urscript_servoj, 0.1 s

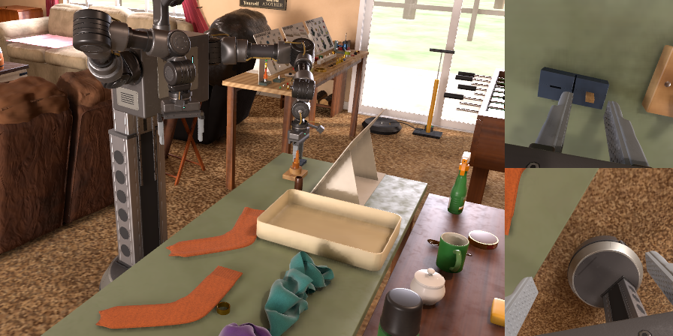R joints 131 43 -120 126 -73 23 -157, 431 -299 266, 0 0 -100, -57 -82 0, 110. L joints 93 40 -117 103 -65 -3 161, 498 307 37, 1 0 -100, 16 -99 0, 33. Torso joints 731. Base. Camera 1493 -1396 819, -54 75 -39, 80 59 3
servoj([2.2818, 0.7592, -2.0893, 2.2039, -1.2718, 0.3976, -2.7326]) # right
rq_move(0) # right
servoj([1.6298, 0.6979, -2.0390, 1.8030, -1.1407, -0.0581, 2.8119]) # left
rq_move(178) # left
set_torso([0.731])
set_base([0.000, 0.000, 0.0000])

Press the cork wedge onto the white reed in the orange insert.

servoj([2.2834, 0.7589, -2.0888, 2.2032, -1.2726, 0.3999, -2.7332]) # right
servoj([1.6206, 0.6979, -2.0374, 1.8028, -1.1389, -0.0684, 2.8109]) # left
rq_move(197) # left
